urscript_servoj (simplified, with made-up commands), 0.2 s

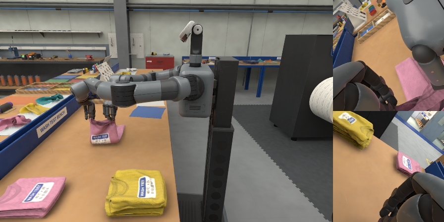R joints 63 43 -58 112 81 -61 -6, 503 67 163, 1 3 -100, 14 99 3, 0, tips 17 43 121, 24 56 125, 6 56 124, -13 51 121. L joints 78 56 -73 90 111 -54 -33, 626 79 159, -1 0 -100, -25 97 0, 0, tips 17 -46 120, 24 -56 124, 6 -55 124, -13 -52 121. Torso joints 650. Base. Camera 93 1118 606, 9 -93 -35, -99 -10 1
right: servoj([1.1016, 0.7564, -1.0122, 1.9564, 1.4192, -1.0593, -0.1110])
right: rq_move(255)
right: set_thumb([0.017, 0.043, 0.121])
right: set_index([0.024, 0.056, 0.125])
right: set_middle([0.006, 0.056, 0.124])
right: set_ring([-0.013, 0.051, 0.121])
left: servoj([1.3609, 0.9802, -1.2750, 1.5678, 1.9391, -0.9419, -0.5754])
left: rq_move(255)
left: set_thumb([0.017, -0.046, 0.120])
left: set_index([0.024, -0.056, 0.124])
left: set_middle([0.006, -0.055, 0.124])
left: set_ring([-0.013, -0.052, 0.121])
set_torso([0.650])
set_base([0.000, 0.000, 0.0000])

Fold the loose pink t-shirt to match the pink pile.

right: servoj([1.0504, 0.8389, -0.9707, 1.9928, 1.4760, -1.0425, -0.1787])
right: set_thumb([0.021, 0.067, 0.109])
right: set_index([0.022, 0.037, 0.116])
right: set_middle([0.006, 0.047, 0.120])
left: servoj([1.3832, 0.9135, -1.2924, 1.5488, 1.8903, -0.9144, -0.5077])
left: set_thumb([0.021, -0.068, 0.109])
left: set_index([0.023, -0.039, 0.116])
left: set_middle([0.006, -0.048, 0.120])
